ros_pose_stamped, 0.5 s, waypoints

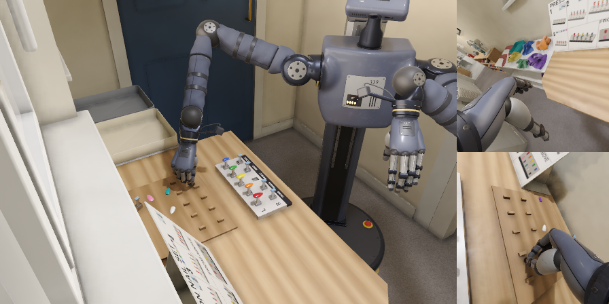R 372 -548 33, -9 2 -100, 99 -11 -9, 0, tips 15 40 123, 17 53 124, 6 43 73, -10 40 65, -21 39 59. L 527 24 276, 0 0 -100, -100 0 0, 96, tips 15 12 123, 21 -106 124, 4 -106 125, -13 -107 122, -28 -104 102. Base. Camera 1306 -228 873, -79 -16 -59, -18 98 -2
right_pose: {position: {x: 0.3723, y: -0.5478, z: 0.0334}, orientation: {x: -0.745, y: -0.665, z: 0.028, w: 0.035}}
right_gripper: {position: 0.0000}
right_thumb: {thumb_x: 0.0153, thumb_y: 0.0402, thumb_z: 0.1231}
right_index: {index_x: 0.0166, index_y: 0.0528, index_z: 0.1242}
right_middle: {middle_x: 0.0065, middle_y: 0.0434, middle_z: 0.0730}
right_ring: {ring_x: -0.0099, ring_y: 0.0402, ring_z: 0.0649}
right_little: {little_x: -0.0212, little_y: 0.0390, little_z: 0.0590}
left_pose: {position: {x: 0.5268, y: 0.0239, z: 0.2764}, orientation: {x: -0.707, y: 0.707, z: 0.000, w: 0.000}}
left_gripper: {position: 0.0960}
left_thumb: {thumb_x: 0.0151, thumb_y: 0.0120, thumb_z: 0.1231}
left_index: {index_x: 0.0211, index_y: -0.1057, index_z: 0.1242}
left_middle: {middle_x: 0.0040, middle_y: -0.1062, middle_z: 0.1253}
left_ring: {ring_x: -0.0125, ring_y: -0.1069, ring_z: 0.1216}
left_little: {little_x: -0.0281, little_y: -0.1044, little_z: 0.1022}
base: {forward: 0.0000, left: 0.0000, turn_left: 0.000}

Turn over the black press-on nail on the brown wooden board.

right_pose: {position: {x: 0.3714, y: -0.5490, z: 0.0232}, orientation: {x: -0.745, y: -0.665, z: 0.028, w: 0.033}}
right_thumb: {thumb_x: 0.0152, thumb_y: 0.0378, thumb_z: 0.1245}
right_index: {index_x: 0.0162, index_y: 0.0564, index_z: 0.1255}
right_middle: {middle_x: 0.0065, middle_y: 0.0432, middle_z: 0.0744}
right_ring: {ring_x: -0.0098, ring_y: 0.0400, ring_z: 0.0662}
right_little: {little_x: -0.0210, little_y: 0.0389, little_z: 0.0597}
left_pose: {position: {x: 0.5271, y: 0.0240, z: 0.2763}, orientation: {x: -0.707, y: 0.707, z: 0.000, w: 0.000}}
